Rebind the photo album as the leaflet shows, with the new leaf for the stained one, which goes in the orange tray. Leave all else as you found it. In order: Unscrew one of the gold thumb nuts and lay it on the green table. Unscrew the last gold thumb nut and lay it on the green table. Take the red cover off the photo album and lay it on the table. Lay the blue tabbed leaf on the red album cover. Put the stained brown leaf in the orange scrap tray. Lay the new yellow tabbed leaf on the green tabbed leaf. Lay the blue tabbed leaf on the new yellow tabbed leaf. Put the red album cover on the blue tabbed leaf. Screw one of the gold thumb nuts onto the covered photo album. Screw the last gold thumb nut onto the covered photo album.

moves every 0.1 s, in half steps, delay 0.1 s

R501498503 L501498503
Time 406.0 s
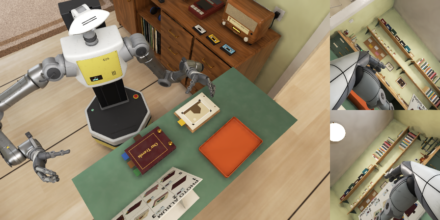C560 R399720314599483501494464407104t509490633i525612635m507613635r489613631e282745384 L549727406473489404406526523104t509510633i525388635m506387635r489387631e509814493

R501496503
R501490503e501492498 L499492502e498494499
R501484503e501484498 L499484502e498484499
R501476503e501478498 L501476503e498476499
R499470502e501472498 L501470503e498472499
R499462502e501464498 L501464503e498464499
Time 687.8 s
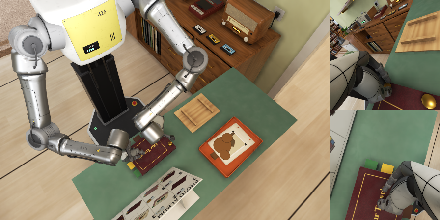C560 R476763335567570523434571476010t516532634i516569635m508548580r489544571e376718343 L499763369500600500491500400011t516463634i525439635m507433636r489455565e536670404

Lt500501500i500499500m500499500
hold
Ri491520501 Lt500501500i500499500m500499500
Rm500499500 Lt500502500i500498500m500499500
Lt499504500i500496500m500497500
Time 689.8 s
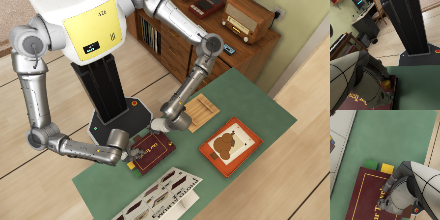C560 R476762335567570523434571476010t516532634i516569635m507547581r489544571e376718343 L499765369501600501597499476036t514475634i526424635m507423635r489456571e554675429

Ri492522501 L499500504496394502500e529528602
L495498504496396502500e499588628
L495498504496398502500e466630634
L498500503497394501500
L497500501496390499500
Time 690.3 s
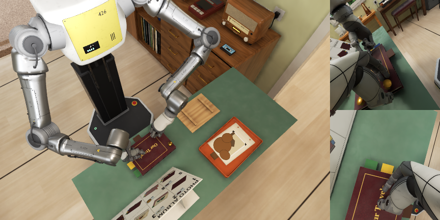C560 R476762335567570523434571476010t516532634i516569635m507547581r489544571e376718343 L499765369500600502566498575036t514475634i526424635m507423635r489456571e557691458

L498498499495390497500
L499500502497388498500
L499500502498388496500
L498500499499390494500
L497500501501390496500
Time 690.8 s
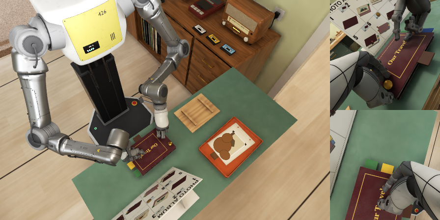C560 R476762335567570523434571476010t516532634i516569636m507547581r489544571e376718343 L499764369498600500469499595036t514475634i526424635m507423635r489456571e525725475

L497500501501390496500e369544444
L497500501501390496500e385524428
L497498501501396496500
L496498502502436497500
hold
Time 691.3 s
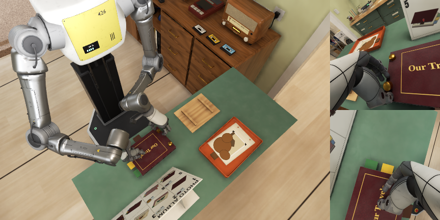C560 R476762335567570523434571476010t516532634i516569636m507547581r489544571e376718343 L498764369499600499404499527036t514475634i526424635m507423635r489456571e489736462

hold
Lm500501500
Lt501497500i500504500m500505500
hold
Ri493523500 Lt500497500i500504500m500505500
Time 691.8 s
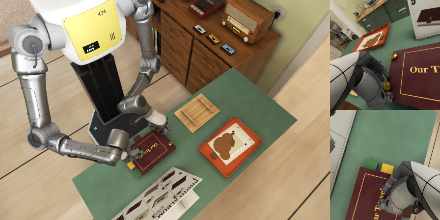C560 R476762335567570523434571476010t516532634i516569635m507547581r489544571e376718343 L498764369500600500403500524032t515474634i526426635m507426635r489456571e486736459

Lt500497500i500504500m500505500
Li500504500m500505500
Lt500497500i500504500m500505500
Li500504500m500505500
Ri493522501 Lt500497500i500504500m500505500
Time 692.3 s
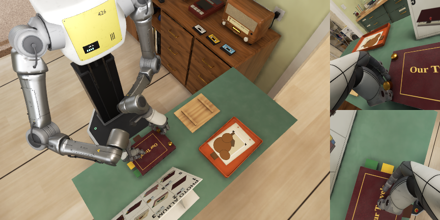C560 R476762335567570523434571476010t516532634i516570635m507547581r489544571e376718343 L498764369500600500403500524021t515470634i526432635m507434635r489456571e486736459

Lt500501500i500504500m500505500
Li500499500m500502500
Lt500495499i499502499m500502499
Lt501489498i499504499m499504498r500500497
Ri493522502 Lt501490498
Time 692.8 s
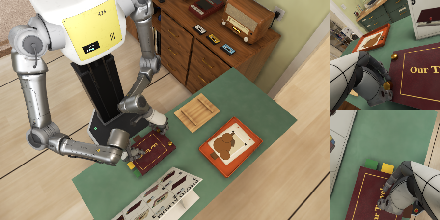C560 R476762335567570523434571476010t516532634i516570635m507547581r489544571e376718343 L498764369500600500403500524018t515470634i526434635m507438635r489456571e486736459

L500500500500506500500t501490498i499505499m500505498r500500497
Ri493521502 L500500500500546500500t500491498i499506498r500500497e556498531
L500500500500588500500t500491498r500500497
L502500501499606502500t500490498i499507498m500506498r500500497e627474566
Ri493523501 L500500500499608502500t500488497m499506497r500499497
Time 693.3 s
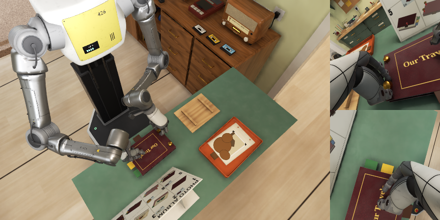C560 R476762335567570523434571476010t516532634i516569636m507547580r489544571e376718343 L499764369501600501422500563016t515468634i526434635m507438635r489456566e497735466

L499500502499610502500t500486497i499507498m499507497r500499497e645438544
L497500501499610504500t500486496r500499497
L497500501499610504500t500487496
Ri493522500 L496500502499610504500t500487496i498508497r500499498
L496500502501610506500t500488497
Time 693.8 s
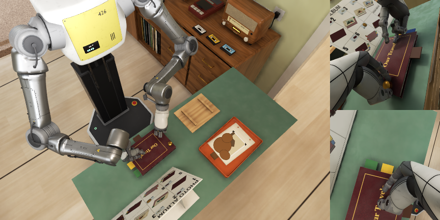C560 R476762335567570523434571476010t516532634i516569636m507547580r489544571e376718343 L499764369502600500516500599015t516467634i526435635m506438635r489455561e535717474

L498500503502608504500t500489497r500499499
L501500503502604504500t499488497i499507498
Ri493523501 L502500504502600504500t499488497
L503498502503598502500t499488497
L501498503503598502500t499489497
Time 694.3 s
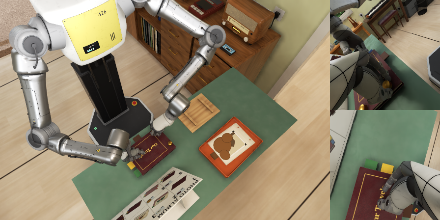C560 R476762335567570523434571476010t516532634i516569635m508547580r489544571e376718343 L499765369502600499591499541014t516466633i526434635m506437635r489454560e560681450

L499498502503602502500t501488497
L501496503504608501500t500490497
L499496504504608501500t500489497i499507498
L499498502503608499500t500489497
L499498502501610498500t501489496i499505498e437490411
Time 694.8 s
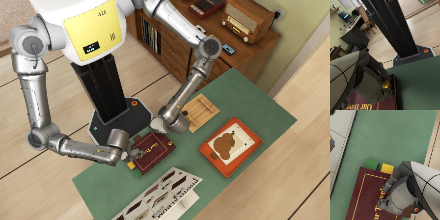C560 R476762335567570524434571476010t516532634i516569635m507547580r489544571e376718343 L498765369499600499584500446013t516466634i526436635m506438635r489454560e552675425

L501498503502610497500t501488496m500506497
L501498503502610497500t501487496
L502496501499608497500t501487496e451482444
Ri494523501 L500496500499580497500t501487496
L499496502499536497500t501487496
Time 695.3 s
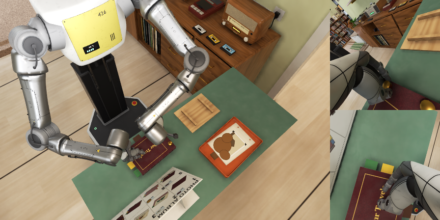C560 R476762335567570524434571476010t516532634i516569635m507547580r489544571e376718343 L498765369499600500498500400013t516466634i526436635m506438635r489454560e537672406

Lt501487497
Lt501487497
Ri494524501 Lt501488497
Lt500494498i499502499m500503499
Lt500500499i500499500m500501500
Lt500501500m500499500
hold
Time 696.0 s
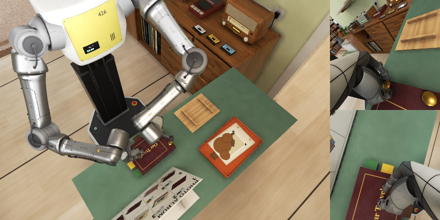C560 R476762335567570523434571476010t516532634i516569635m507547580r489544571e376718343 L498764369500600500490500400016t516468634i526435635m506438636r489454560e535671404

Lt500501500i500499500m500499500
Li500498500m500498500
Lt499505499i500494500m500494499r500500501
L502500501t499508500i500491500m500486499r500502505
Li500492500m501489500r500503507
Lt499503500r500502507
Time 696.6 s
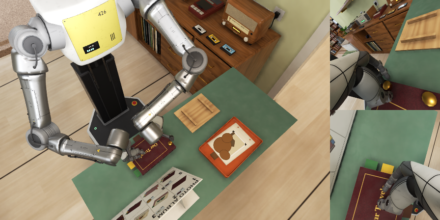C560 R476762335567570523434571476010t516532634i516569635m507547580r489544571e376718343 L498764369500600500490500400032t514475634i526427635m506427635r489455563e535670404

Lt500499500r500501506
Lr500500504
L499500502500470500500
L499500502500426500500
L502500501500400500500e538514543
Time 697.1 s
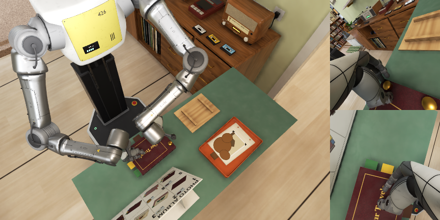C560 R476762335567570523434571476010t516532634i516569635m507547580r489544571e376718343 L498764369500600500507500400035t514475634i526424635m507424635r489457571e536671405

L503500502500392500500
L502498501499390502500e556512570
L502498501499390502500
L502498501499390502500e558508586
L502500501499390502500
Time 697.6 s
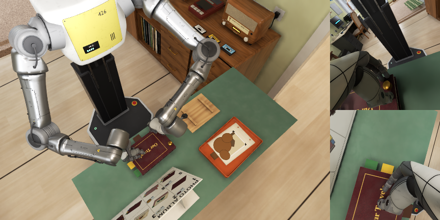C560 R476762335567570523434571476010t516532634i516569635m507547581r489544571e376718343 L498764369501600501589499454035t514475634i526424635m507424635r489457571e549674421

Ri495523502 L501500503496392502500
L501500503496394502500
L498500503498396503500e519552610
L496498502496396502500e486608634
L496498502496396499500e453636632
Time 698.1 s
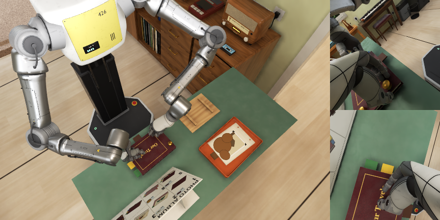C560 R476762335567570523434571476010t516532634i516569636m507547580r489544571e376718343 L499765369501600502586498551035t514475634i526424635m507423635r489457571e560679447

L497498501496392499500
Ri495523501 L498500499496390499500
L500500500497388498500
L500500500498388496500
L497500501498388496500
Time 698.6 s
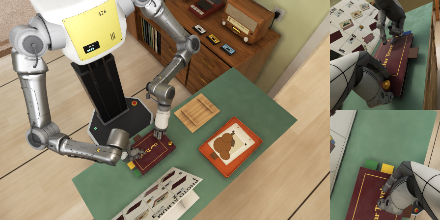C560 R476762335567570523434571476010t516532634i516569636m507547580r489544571e376718343 L499764369498600501502499600035t514475634i526424635m507423635r489457571e538715473

L497500501498390496500
Ri495523500 L498500499501390496500e356560459
L498500499501390496500e377536435
L498498499501390496500
L497498501502410497500e404510432
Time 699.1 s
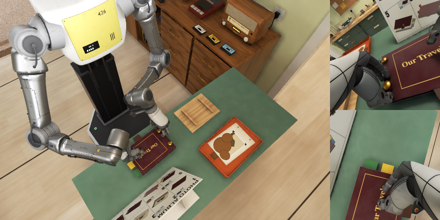C560 R476762335567570523434571476010t516532634i516570635m507547581r489544571e376718343 L499764369498600499414499552035t514475634i526424635m507423635r489457571e500735468

L496498502502454497500m500501500
L499498502t501496500i500504500m500505500
hold
Ri495523502 Li500504500m500505500
Lt500497500i500504500m500505500
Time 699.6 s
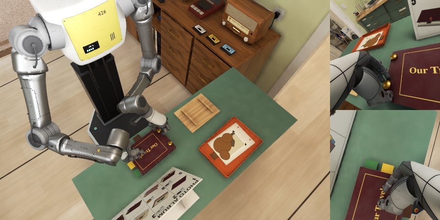C560 R476762335567570523434571476010t516532634i516570635m507547581r489544571e376718343 L498764369500600500403500523028t515471634i526427635m507428635r489457571e487736459

Li500504500m500505500
Lt500497500i500504500m500505500
Lt500497500i500504500m500505500
Lt500497500i500504500m500505500
Lt500497500i500504500m500500499
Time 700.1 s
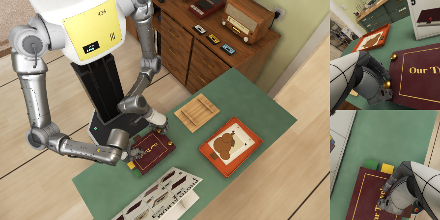C560 R476762335567570523434571476010t516532634i516569635m507547580r489544571e376718343 L498764369500600500403500524019t516468634i526433635m507434636r489457571e487736459

Lt500501500i499500500m500502499
Lt500496499i499501499m500504498
Lt501491498i499504499m500507498r500500497
Lt501491498
L500500500500504500500t500492498i499505499r500500497
L500500500500542500500t500492498r500500497
L500500500500584500500t500492498m499506498r500500497e596490558
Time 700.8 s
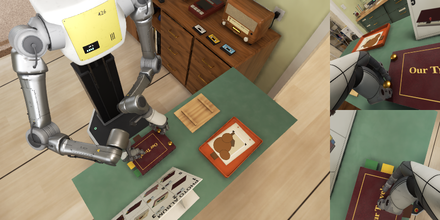C560 R476762335567570523434571476010t516532634i516569635m507547580r489544571e376718343 L498764369500600500403500525014t516466634i525435635m507436635r489457568e487736459

L502498501500604500500t500491498r500500497
L501498503499610502500t501489497r500499497e637460558
L499498502499610502500t501488496i499505498m500506497r500499497
L499498502501610503500t501487496i499506498m500507497r500499497e647420526
L500498500499610504500t500488496r500499498
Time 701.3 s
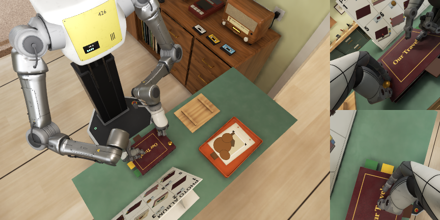C560 R476762335567570523434571476010t516532634i516569635m507547580r489544571e376718343 L498764369502600500462500593014t516466634i525435635m506437635r489456563e519728473

Ri496522501 L499498502499610504500t500488497
L497498501499610504500t500488496r500498499
L499498502502608504500t500488497
Ri496522502 L502498501502604504500t500488496
L502498501502600504500t500488496e550362374
